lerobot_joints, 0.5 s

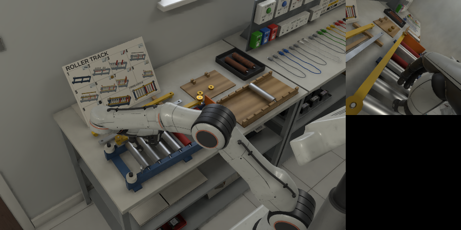R joints -27 42 74 -72 111 90, 644 136 93, -6 -12 -99, -1 -99 12, 39, tips 22 35 177, 33 95 179, 9 96 178, -14 57 84, -32 58 75. Torso joints 455. Base. Camera -122 564 1106, 58 -42 -70, -59 -81 0
{"j1.pos": -27.2, "j2.pos": 41.8, "j3.pos": 74.2, "j4.pos": -72.0, "j5.pos": 110.6, "j6.pos": 89.7, "grip.pos": 28, "thumb_x.pos": 21.9, "thumb_y.pos": 35.5, "thumb_z.pos": 177.2, "index_x.pos": 33.2, "index_y.pos": 95.2, "index_z.pos": 178.6, "middle_x.pos": 8.7, "middle_y.pos": 95.9, "middle_z.pos": 178.3, "ring_x.pos": -14.1, "ring_y.pos": 57.4, "ring_z.pos": 84.0, "little_x.pos": -31.5, "little_y.pos": 57.8, "little_z.pos": 75.3, "t1.pos": 455.0, "forward.pos": 0.0, "left.pos": 0.0, "turn_left.pos": 0.0}

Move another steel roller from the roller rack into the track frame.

{"j1.pos": -26.1, "j2.pos": 40.3, "j3.pos": 75.9, "j4.pos": -72.0, "j5.pos": 109.6, "j6.pos": 89.5, "grip.pos": 27, "thumb_x.pos": 21.7, "thumb_y.pos": 37.4, "thumb_z.pos": 176.4, "index_x.pos": 33.3, "index_y.pos": 95.3, "index_z.pos": 178.6, "middle_x.pos": 8.8, "middle_y.pos": 95.7, "middle_z.pos": 178.2, "ring_x.pos": -14.2, "ring_y.pos": 57.5, "ring_z.pos": 91.6, "little_x.pos": -29.7, "little_y.pos": 55.3, "little_z.pos": 84.7, "t1.pos": 455.1, "forward.pos": -0.1, "left.pos": 0.0, "turn_left.pos": 0.0}
